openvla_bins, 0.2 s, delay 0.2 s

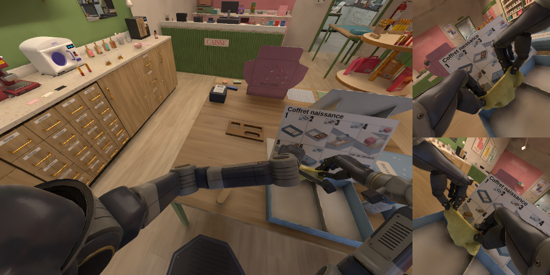R 444 128 530, -16 40 90, -10 -91 39, 0, tips 18 36 125, 22 53 126, 2 49 126, -13 47 122, -28 49 110. L 339 106 550, 30 49 82, -58 78 -26, 2, tips 9 -34 124, 21 -49 125, 4 -54 128, -13 -47 122, -28 -49 110. Base. Head 14 48. Camera 620, 0 -67 -74

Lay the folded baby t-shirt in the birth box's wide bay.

127 132 127 128 128 128 0 128 128 128 128 128 128 128 128 128 128 128 128 128 128 128 127 132 127 126 127 129 0 128 128 128 128 128 128 128 128 128 128 128 128 128 128 128 128 128 128 128 128
